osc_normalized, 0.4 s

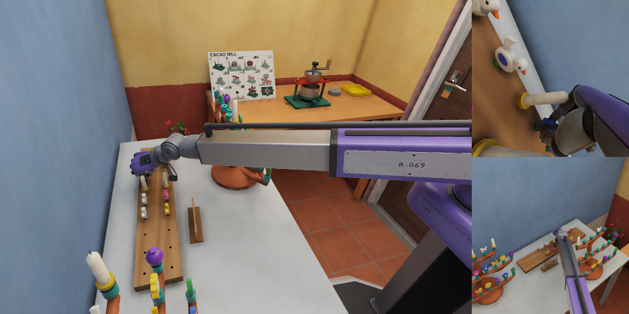R 857 -477 854, 7 -54 -84, 100 8 3, 0, tips 16 41 122, 16 61 122, 6 35 84, -8 29 71, -16 30 62. Base. Camera 683 267 1468, -17 -78 -60, -98 18 4

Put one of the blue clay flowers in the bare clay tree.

[0.006, -0.002, 0.053, 0.000, 0.000, 0.000, 1.00, 0.000, 0.000, 0.000, 0.000, 0.000, 0.000, -0.001, -0.002, -0.006, 0.001, -0.007, -0.025, -0.004, 0.000, -0.015, 0.000, 0.000, 0.000]
